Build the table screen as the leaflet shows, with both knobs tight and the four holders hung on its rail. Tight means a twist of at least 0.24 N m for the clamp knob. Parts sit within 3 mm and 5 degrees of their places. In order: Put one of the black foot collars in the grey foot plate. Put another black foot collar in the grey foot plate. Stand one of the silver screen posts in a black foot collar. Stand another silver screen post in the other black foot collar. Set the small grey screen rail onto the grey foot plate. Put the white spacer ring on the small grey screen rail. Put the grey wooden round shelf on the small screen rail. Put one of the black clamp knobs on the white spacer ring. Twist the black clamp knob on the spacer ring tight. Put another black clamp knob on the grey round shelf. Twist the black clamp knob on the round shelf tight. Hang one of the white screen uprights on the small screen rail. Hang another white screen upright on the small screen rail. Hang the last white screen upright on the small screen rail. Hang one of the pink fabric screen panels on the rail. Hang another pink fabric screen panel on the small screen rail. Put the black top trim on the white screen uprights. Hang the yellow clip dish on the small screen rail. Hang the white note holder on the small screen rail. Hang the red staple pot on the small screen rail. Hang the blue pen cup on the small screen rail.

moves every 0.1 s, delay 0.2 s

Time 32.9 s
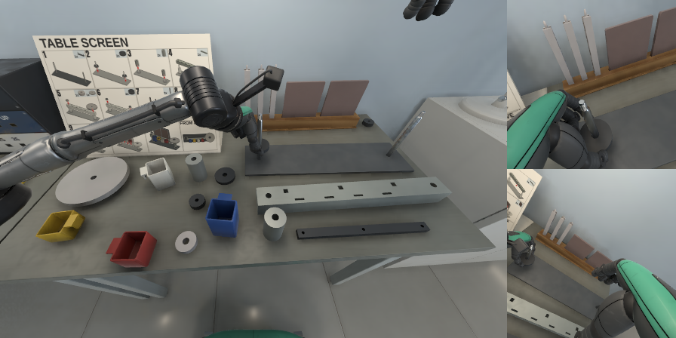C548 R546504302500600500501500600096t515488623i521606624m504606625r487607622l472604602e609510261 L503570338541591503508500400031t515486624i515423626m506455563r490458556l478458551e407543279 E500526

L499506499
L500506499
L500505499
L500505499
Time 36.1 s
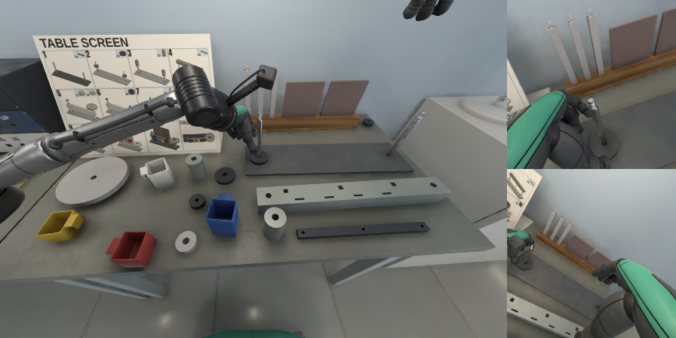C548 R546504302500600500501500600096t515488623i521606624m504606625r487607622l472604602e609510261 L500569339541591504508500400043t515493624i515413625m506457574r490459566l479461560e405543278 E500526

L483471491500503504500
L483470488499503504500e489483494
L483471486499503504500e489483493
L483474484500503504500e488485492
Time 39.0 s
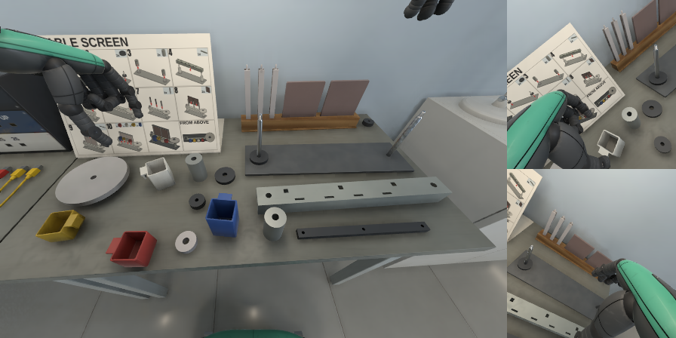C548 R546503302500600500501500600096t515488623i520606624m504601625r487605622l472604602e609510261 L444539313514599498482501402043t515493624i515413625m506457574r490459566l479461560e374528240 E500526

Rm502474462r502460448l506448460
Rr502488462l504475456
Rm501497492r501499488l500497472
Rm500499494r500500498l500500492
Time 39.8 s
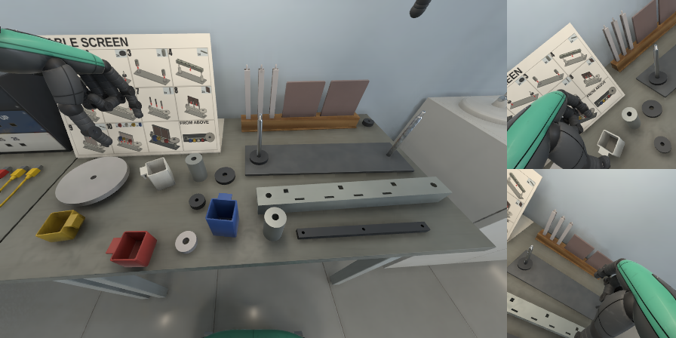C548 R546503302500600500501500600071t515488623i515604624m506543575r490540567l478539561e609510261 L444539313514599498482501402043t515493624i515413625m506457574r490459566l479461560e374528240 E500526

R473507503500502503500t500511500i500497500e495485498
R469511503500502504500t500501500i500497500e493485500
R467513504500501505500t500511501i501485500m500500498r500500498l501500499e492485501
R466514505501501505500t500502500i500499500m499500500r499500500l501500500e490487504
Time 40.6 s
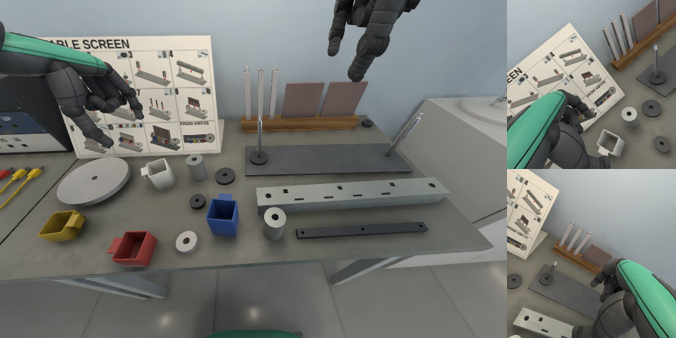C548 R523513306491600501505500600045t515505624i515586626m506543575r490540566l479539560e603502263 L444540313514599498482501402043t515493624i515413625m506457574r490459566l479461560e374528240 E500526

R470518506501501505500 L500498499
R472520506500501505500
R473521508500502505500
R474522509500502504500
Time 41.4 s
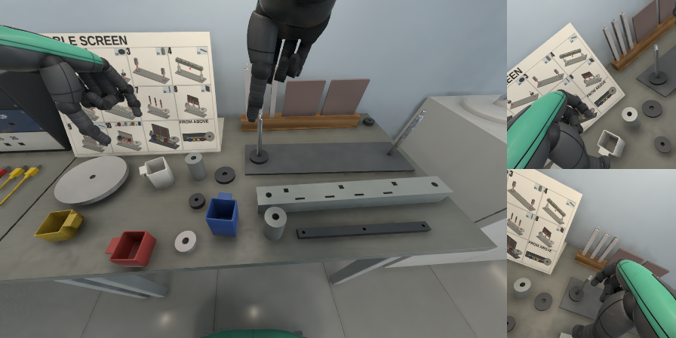C548 R500528312480598502509500600044t515506625i515587626m506543575r490540566l479539560e590503274 L444539313514599498482501402043t515493624i515413625m506457574r490459566l479461560e374528239 E500526

R475528514501501506500e486517513
R477529513501501506500e488515510
R480532511501502507500e491517509
R485532509501502507500e495517506
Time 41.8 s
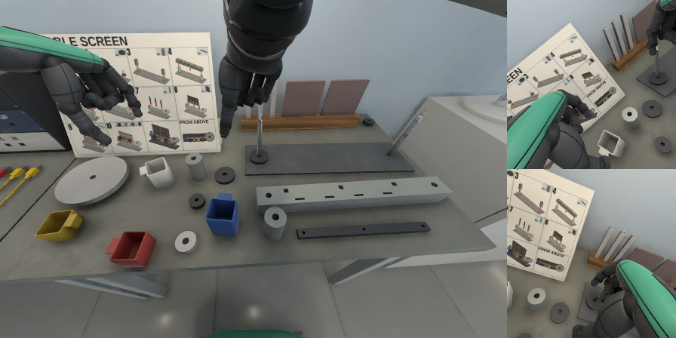C548 R488540318471596503512500599044t515506625i515587626m506543575r490540566l479539560e584509280 L444539313514599498482501402043t515493624i515413625m506457574r490459566l479461560e374528239 E500526

R491535508501502506500
R494533506
R497537502
R498533501500500501500
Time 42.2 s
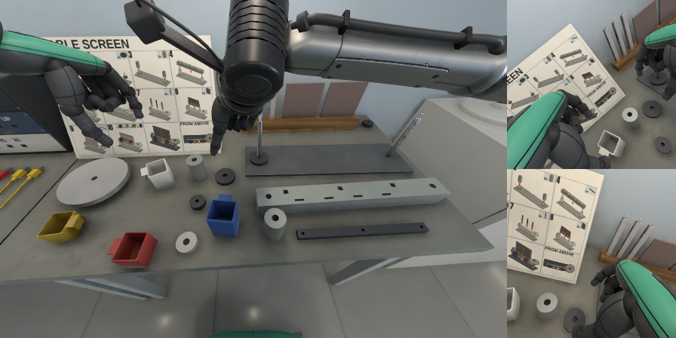C548 R482554322463593505514500599044t515506625i515587626m506543575r490540566l479539560e581517283 L444540313514599498482501402043t515493624i515413625m506457574r490459566l479461560e374528239 E500526

R499531501e501512502
R500525500
R501519499
R501510500
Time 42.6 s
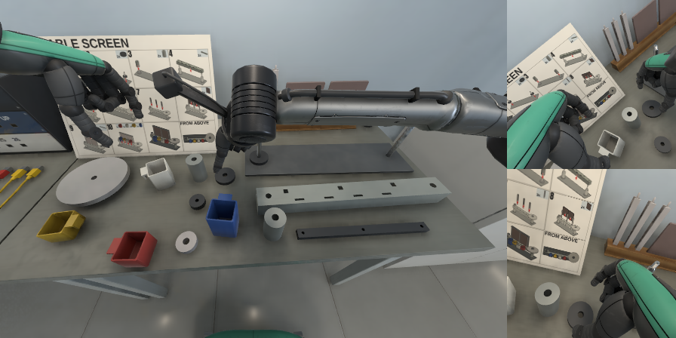C548 R482568323463593505514500599044t515506625i515587626m506543575r490540566l479539560e581524284 L444540313514599498482501402043t515493624i515413625m506457574r490459566l479461560e374528239 E500526

hold
hold
R500500500
hold
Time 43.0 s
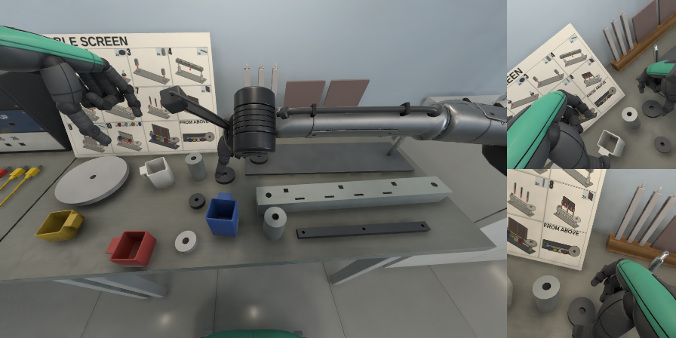C548 R482571323462592505514500599044t515506625i515587626m506543575r490540566l479539560e581525284 L444539313514599498482501402043t515493624i515413625m506457574r490459566l479461560e374528240 E500526

R500501500
R500503500
R500505500
R500506500
R500506501
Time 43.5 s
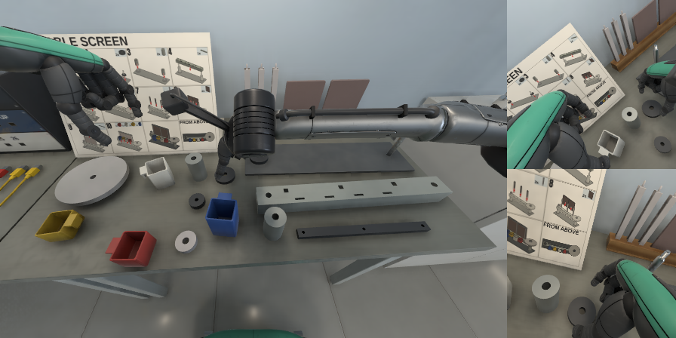C548 R482572323462593505514500599044t515506625i515587626m506543575r490540566l479539560e581526284 L444539313514599498482501402043t515493624i515413625m506457574r490459566l479461560e374528240 E500526

R499505501
R499505500
R499505499
R500505499
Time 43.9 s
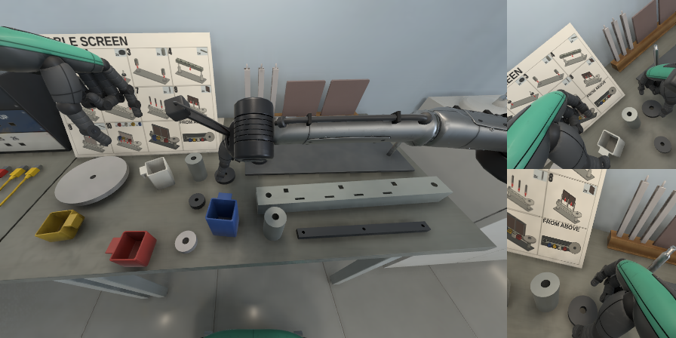C548 R482575323463593505514500599044t515506625i515587626m506543575r490540566l479539560e581527284 L444539313514599498482501402043t515493624i515413625m506457574r490459566l479461560e374528240 E500526

R500505500
R500505500
R500506499
R500506499
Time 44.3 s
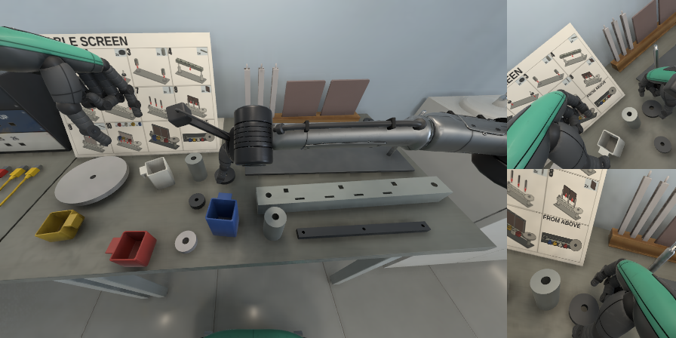C548 R482577323462593505514500599044t515506625i515587626m506543575r490540566l479539560e581528284 L444539313514599498482501402043t515493624i515413625m506457574r490459566l479461560e374528240 E500526

R500506500
R500505500e499499500
R499505500
R499504500
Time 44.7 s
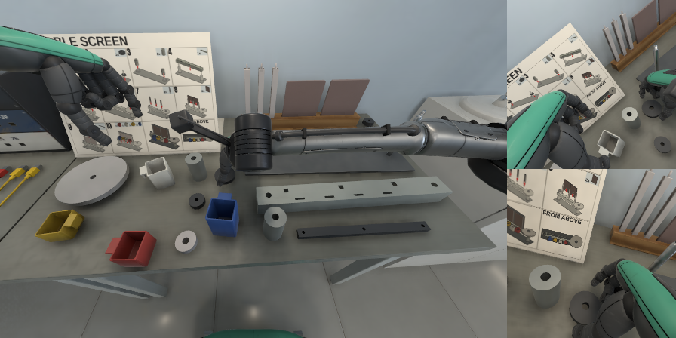C548 R481580323462593505514500599044t515506625i515587626m506543575r490540566l479539560e581530284 L444539313514599498482501402043t515493624i515413625m506457574r490459566l479461560e374528240 E500526

R500506500
hold
R500502500
R500501500
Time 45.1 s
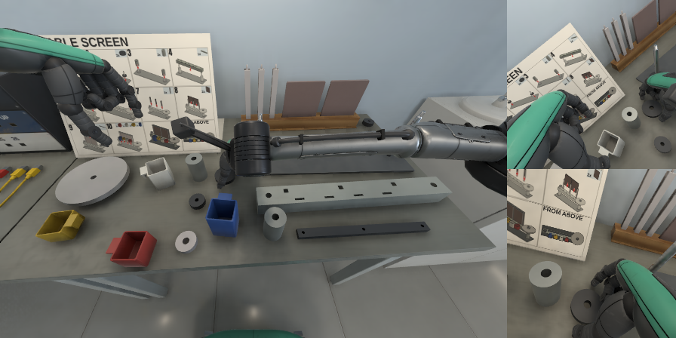C548 R481582323463593505514500599044t515506625i515587626m506543575r490540566l479539560e580530285 L444539313514599498482501402043t515493624i515413625m506457574r490459566l479461560e374528240 E500526

R500502500
hold
R500501500
hold
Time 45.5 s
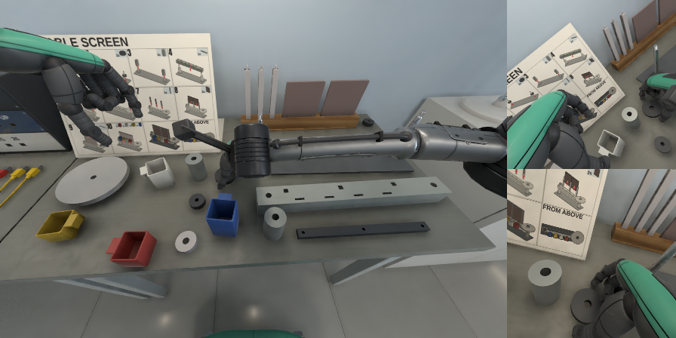C548 R481583323462593505514500599044t515506625i515587626m506543575r490540566l479539560e580531285 L444539313514599498482501402043t515493624i515413625m506457574r490459566l479461560e374528240 E500526

R500501500
R500501500
hold
R500501499
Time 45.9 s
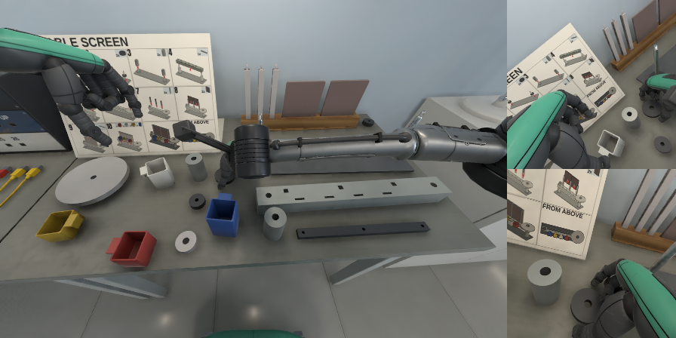C548 R481583323462593505514500599044t515506625i515587626m506543575r490540566l479539560e580531285 L444539313514599498482501402043t515493624i515413625m506457574r490459566l479461560e374528240 E500526

Ri500499500
R500500500t500507500i500493500m500500498r500500498l500500499
Rt500513499i501486499m500500497r500500497l500500497
Rt500515499i501485499m500500497r500500497
Rt500511499m500500497r500500497l501500497
Rt500516498i501486498m500500497r500500497
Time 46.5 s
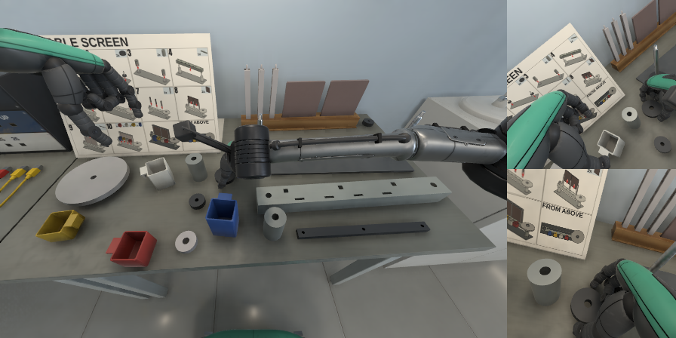C548 R481583323462593505514500599039t516510625i515583626m506543573r490540565l479539559e580531285 L444539313514599498482501402043t515493624i515413625m506457574r490459566l479461560e374528240 E500526

Rm500500497r500500497l501501498
Rm500500497r500500497l500500498
Rt500510499i500491499m500500497l500500498
Rt500513498i500488498m500500497r500501497l500500498
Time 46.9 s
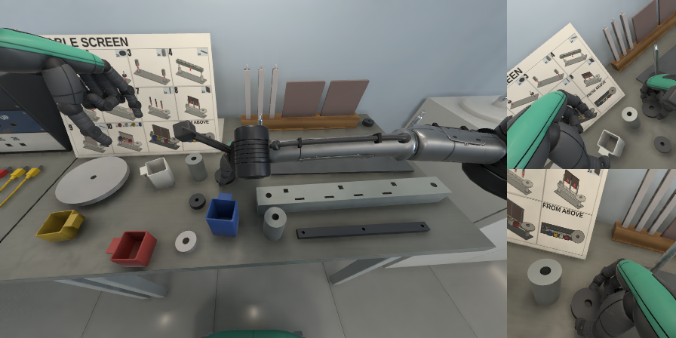C548 R481583323462593505514500599029t516516624i516576625m506544569r490540561l479540555e580531285 L444539313514599498482501402043t515493624i515413625m506457574r490459566l479461560e374528240 E500526

Rm500500497l500501498
Ri501487498m500500497l500501498
Rm500501498r499501499
Rl500501499
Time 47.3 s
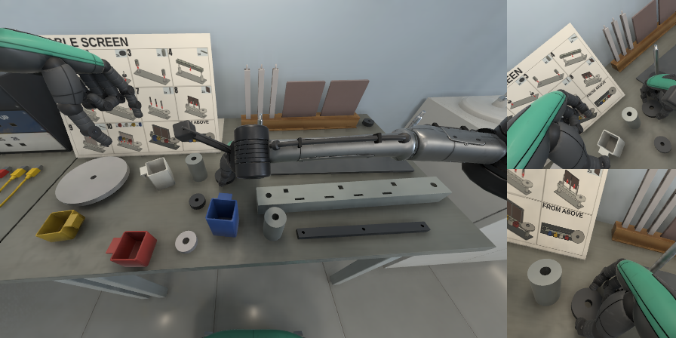C548 R481583323462593505514500599029t515516624i515577625m506544565r490540558l479540552e580531285 L444539313514599498482501402043t515493624i515413625m506457574r490459566l479461560e374528240 E500526

hold
Rr500502499
hold
R500495500
R500489500
R499480500
R499473499
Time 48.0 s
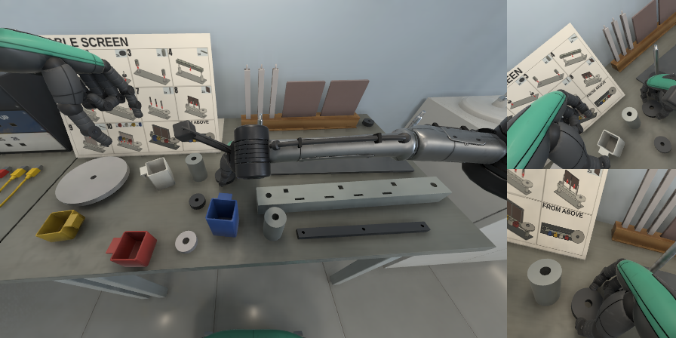C548 R481583323463593505514500599029t515516624i515577625m506544563r490543556l478542551e580531285 L444539313514599498482501402043t515493624i515413625m506457574r490459566l479461560e374528240 E500526

R500467497
R503464495e503482498
R506463493e506480496
R510462491e509481494
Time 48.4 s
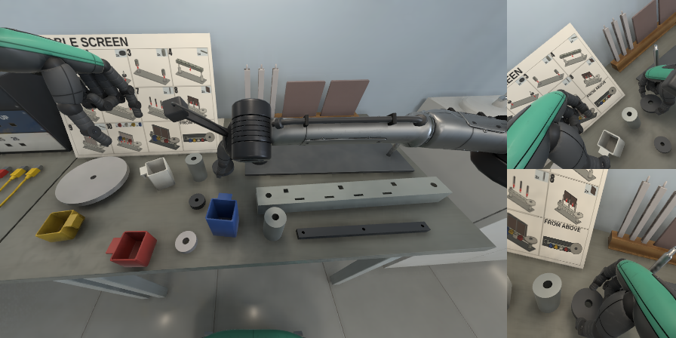C548 R481573323462592505515500599029t515516624i515577625m506544563r490543556l478542551e581527284 L444539313514599498482501402043t515493624i515413625m506457574r490459566l479461560e374528240 E500526

R513464490
R515468490
R517473494
R519478498
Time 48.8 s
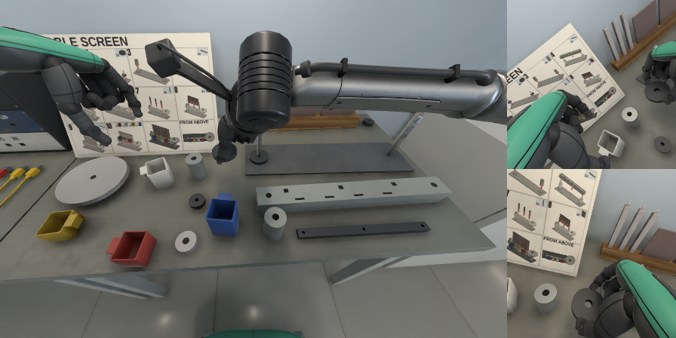C548 R484559320462592506515500599029t515516624i515577625m506544563r490543556l478542551e584520282 L444539313514599498482501402043t515493624i515413625m506457574r490459566l479461560e374528240 E500526

R522482501
R526484503e521495486
R531485504
R535486505
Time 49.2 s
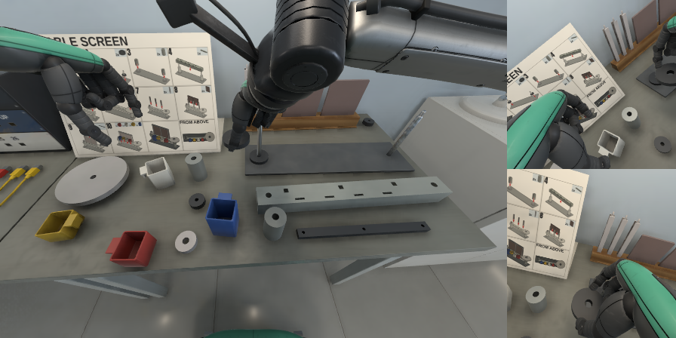C548 R491549318462592506515500599029t515516624i515577625m506544563r490543556l478542551e591517278 L444539313514599498482501402043t515493624i515413625m506457574r490459566l479461560e374528240 E500526

R537489504
R539489504
R540490505
R541490506e525502473
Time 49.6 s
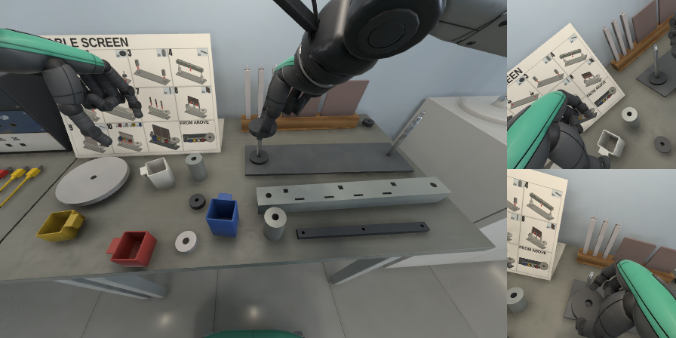C548 R506543320462592506514500599029t515516624i515577625m506544563r490543556l478542551e602517271 L444539313514599498482501402043t515493624i515413625m506457574r490459566l479461560e374528240 E500526

R541493506
R541494507501501499500
R539498507
R537497508
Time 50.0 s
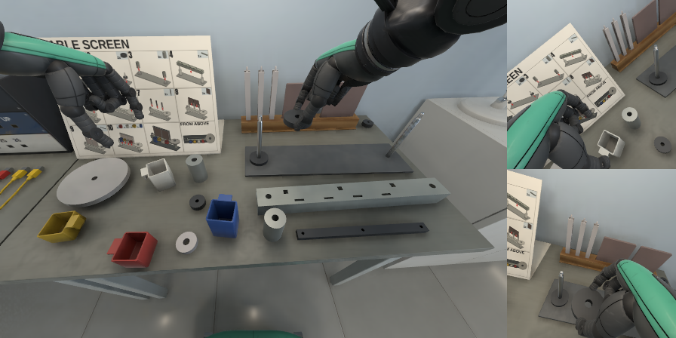C548 R523540323462592506514500599029t515516624i515577625m506544563r490543556l478542551e612520260 L444540313514599498482501402043t515493624i515413625m506457574r490459566l479461560e374528239 E500526

R535498507
R535499507
R535501508
R535502509
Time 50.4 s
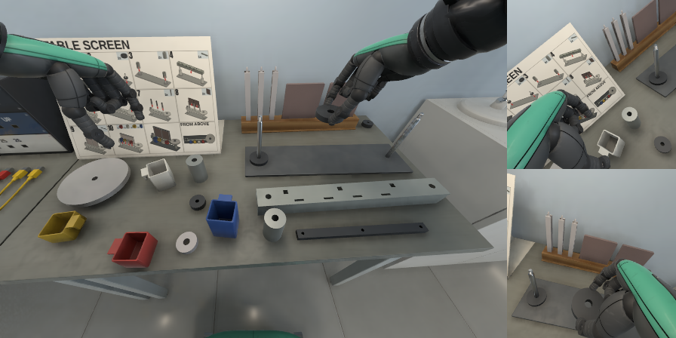C548 R537539325463593506515499599029t515516624i515577625m506544563r490543556l478542551e619523251 L444540313514599498482501402043t515493624i515413625m506457574r490459566l479461560e374528239 E500526

R535501510
R536501510
R535501509
R535501509
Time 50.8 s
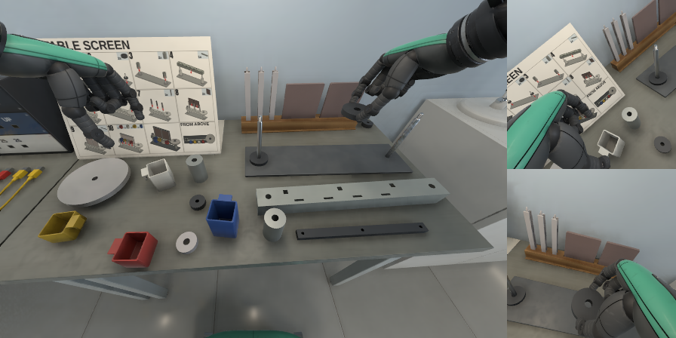C548 R553540329463593506515499599029t515516624i515577625m506544563r490543556l478542551e622525243 L444540313514599498482501402043t515493624i515413625m506457574r490459566l479461560e374528240 E500526

R535501509
R536501510
R535502511
R536503512
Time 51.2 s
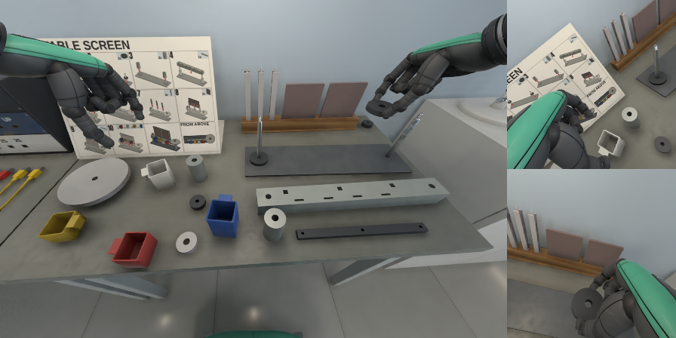C548 R566540333463593506515499599029t515516624i515577625m506544563r490543556l478542551e624527238 L444540313514599498482501402043t515493624i515413625m506457574r490459566l479461560e374528240 E500526

R533503511
R529504510
R523503509
R518502507
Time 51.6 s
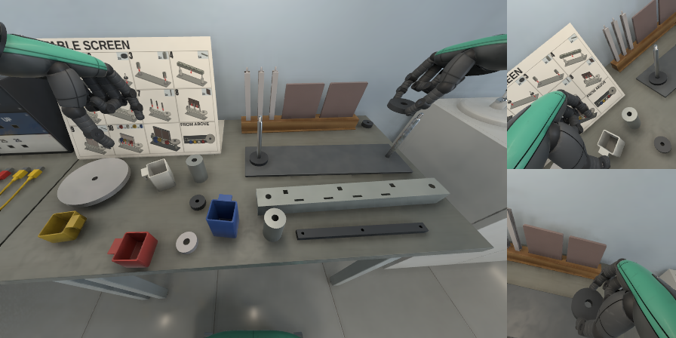C548 R580541337463593506515499599029t515516624i515577625m506544563r490543556l478542551e625527236 L444540313514599498482501402043t515493624i515413625m506457574r490459566l479461560e374528240 E500526

R511501504
hold
hold
hold
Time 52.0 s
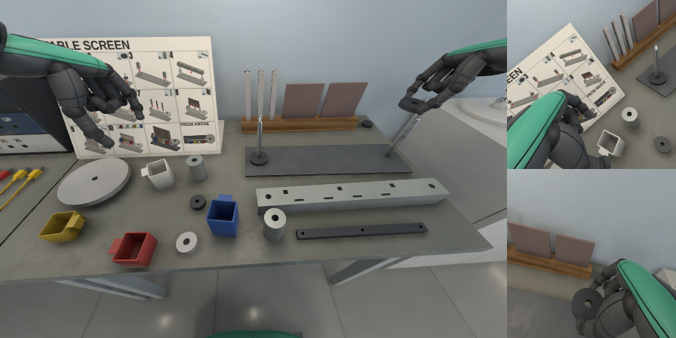C548 R590543341463593506515499599029t515516624i515577625m506545563r490543556l478542551e625528236 L444540313514599498482501402043t515493624i515413625m506457574r490459566l479461560e374528240 E500526

hold
R500500500 E497500
E479497
E449494
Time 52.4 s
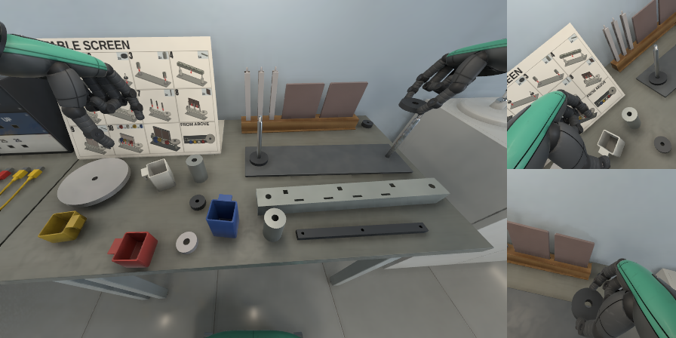C548 R590543341463593506515499599029t515516624i515577625m506545563r490543556l478542551e625528236 L444540313514599498482501402043t515493624i515413625m506457574r490459566l479461560e374528240 E500526

E416490
E393488
E389487
E406489
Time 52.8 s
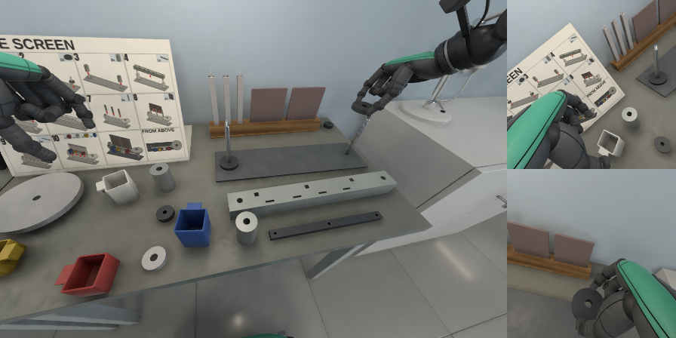C546 R575544354463593501500499600029t515516624i515577625m506544563r490543556l478542551e625529256 L435541305514599500498501400043t515493624i515413625m506457574r490459566l479461560e377530221 E488525

E439493
hold
hold
hold
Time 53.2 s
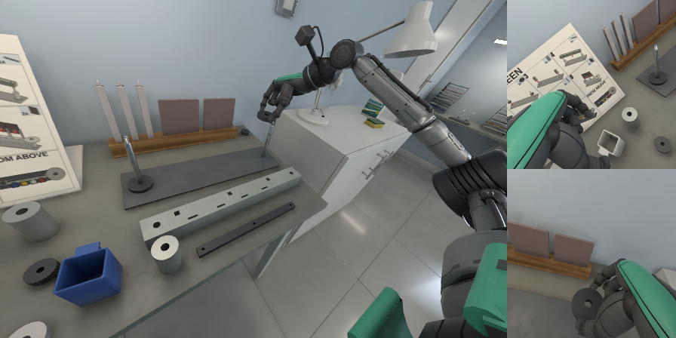C540 R520548372465593487462499593029t515516624i515577625m506545563r490543556l478542551e604533300 L409545274513599506535501406043t515493624i515413625m506457574r490459566l479461560e387533175 E466522

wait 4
R501499501
R503499502
R504499503
R506500504
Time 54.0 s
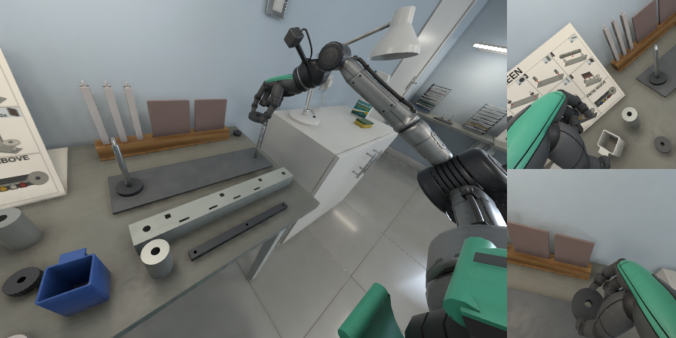C539 R514548369466593485458499591029t515516624i515577625m506544563r490543556l478542551e601532301 L408545266513599506539501408043t515493624i515413625m506457574r490459566l479461560e390533166 E465522

R506500504
R506500504
R505500503
R505501503499500500500
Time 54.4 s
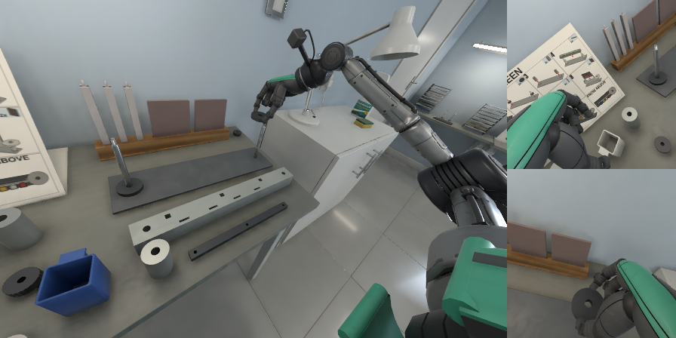C539 R516548371466593485458499591029t515516624i515577625m506545563r490543556l478542551e601533301 L408545266513599506539501408043t515493624i515413625m506457574r490459566l479461560e390533166 E465522

R505501503
R505500503
R505500503
R505501503
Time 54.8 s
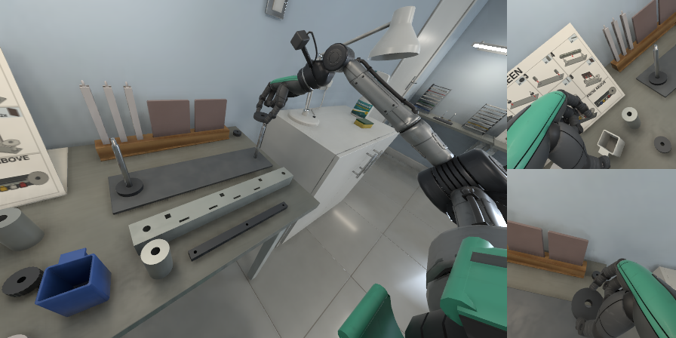C539 R518548372466593484458500591029t515516624i515577625m506544563r490543556l478542551e601533301 L408545266513599506539501408043t515493624i515413625m506457574r490459566l479461560e390533166 E465522

R505502503
R505503503
R503504502
R502505501
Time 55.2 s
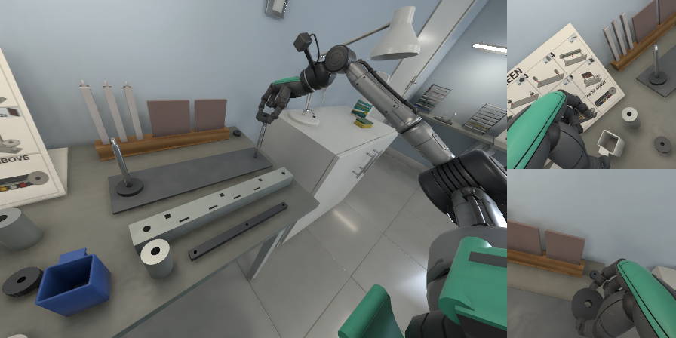C539 R520549374466593484458500591029t515516624i515577625m506544563r490543556l478542551e602533300 L408545266513599506539501408043t515493624i515413625m506457574r490459566l479461560e390533166 E465522

R501506500
R501506500
R500505499
R500505499
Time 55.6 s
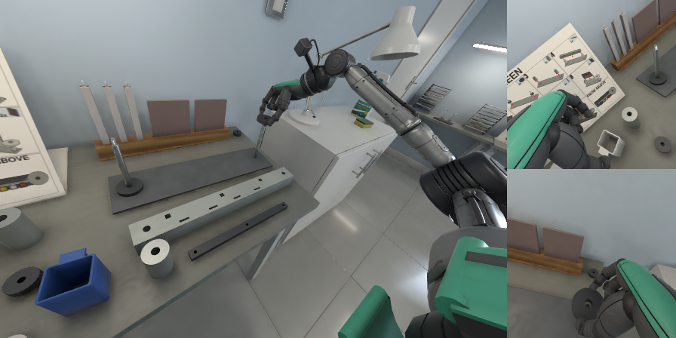C539 R521551374466593484458500591029t515516624i515577625m506544563r490543556l478542551e602533300 L408545266513599506539501408043t515493624i515413625m506457574r490459566l479461560e390533166 E465522

R500505500
R500505500
R500504500
R500503499
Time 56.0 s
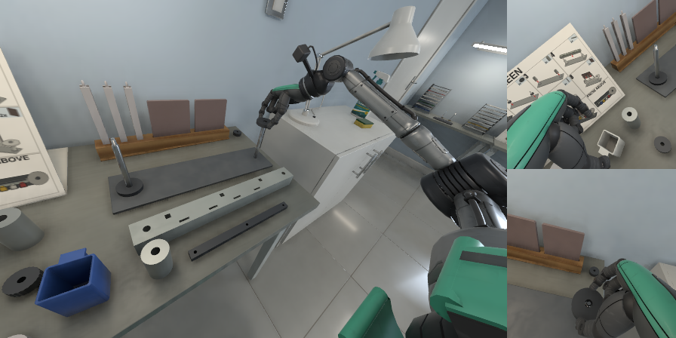C539 R521553374466593484458500591029t515516624i515577625m506544563r490543556l478542551e603534299 L408545266513599506539501408043t515493624i515413625m506457574r490459566l479461560e390533166 E465522

hold
hold
hold
R500500501
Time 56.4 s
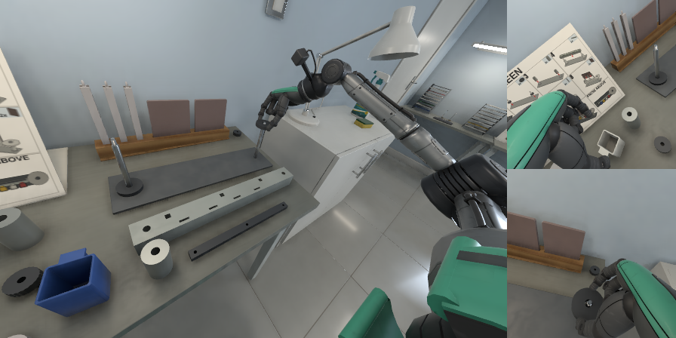C539 R521555374466593484458500591029t515516624i515577625m506545563r490543556l478542551e603534299 L408545266513599506539501408043t515493624i515413625m506457574r490459566l479461560e390533166 E465522

R501501502
R500502502
R500502501
R500503500
R500503500
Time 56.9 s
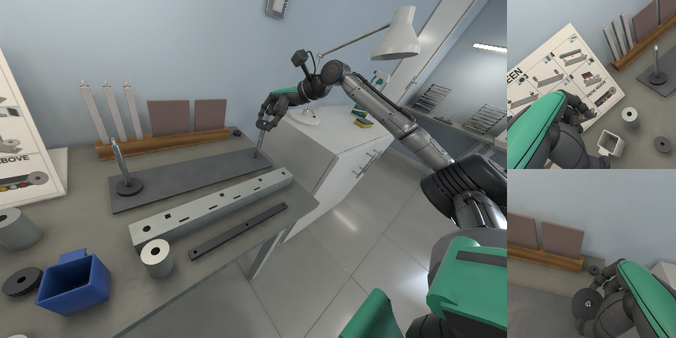C539 R521555375466593484458500591029t515516624i515577625m506545563r490543556l478542551e603534299 L408545266513599506539501408043t515493624i515413625m506457574r490459566l479461560e390533166 E465522

R500504500
R500504500
R501505500
R500505500
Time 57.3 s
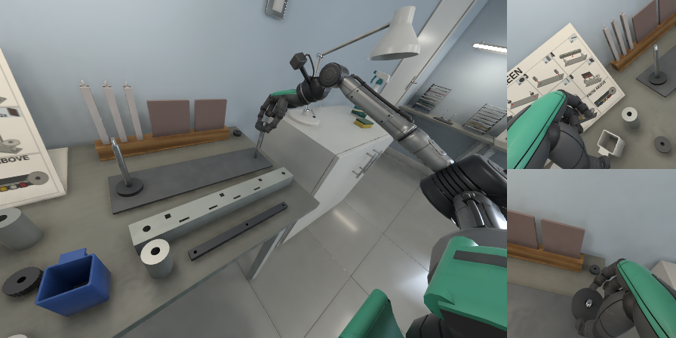C539 R521557375466593484458500591029t515516624i515576625m506544563r490543556l478542551e603534299 L408545266513599506539501408043t515493624i515413625m506457574r490459566l479461560e390533166 E465522

R500506500
R500506500
R501506500
R500505500
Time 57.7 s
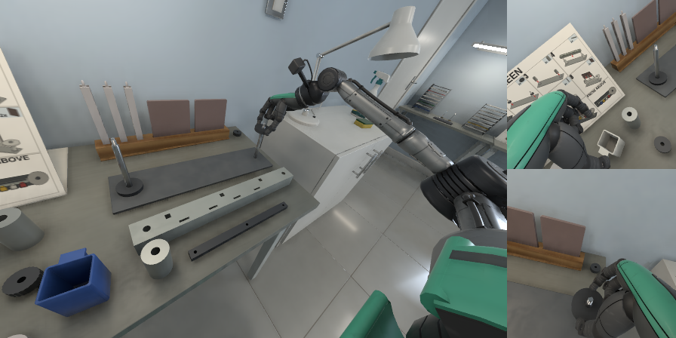C539 R521559375466593484458500591029t515516624i515576625m506545563r490543556l478542551e603534299 L408545266513599506539501408043t515493624i515413625m506457574r490459566l479461560e390533166 E465522

R500505500
R500506500
R500506500
R500506500
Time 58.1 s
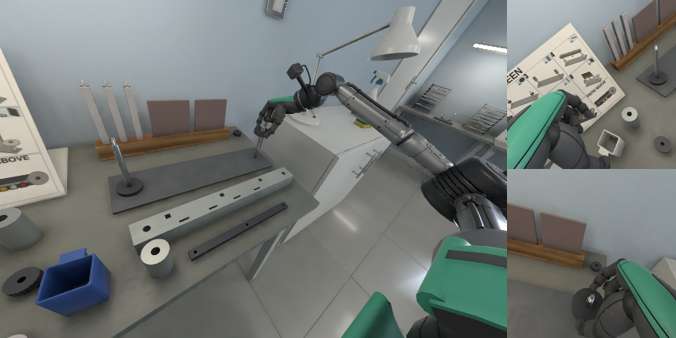C539 R521561375466593484458500591029t515516624i515576625m506544563r490543556l478542551e604535299 L408545266513599506539501408043t515493624i515413625m506457574r490459566l479461560e390533166 E465522

R500505500
R500505500
R500506500
R500506500
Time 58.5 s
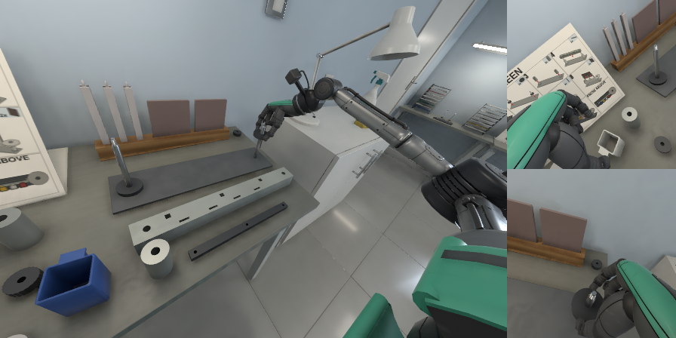C539 R521564375466593484458500591029t515516624i515576625m506544563r490543556l478542551e604535298 L408545266513599506539501408043t515493624i515413625m506457574r490459566l479461560e390533166 E465522

R500506500
R500506500
R501506500
R501506500
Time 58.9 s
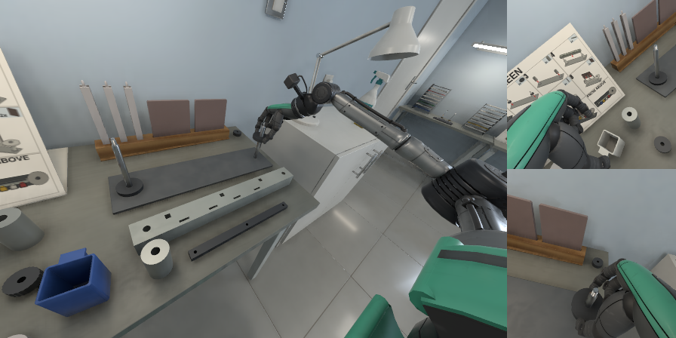C539 R521567375466593484458500591029t515516624i515576625m506544563r490543556l478542551e604535298 L408545266513599506539501408043t515493624i515413625m506457574r490459566l479461560e390533166 E465522

R500506500
R500506500
R500505500
R500506500
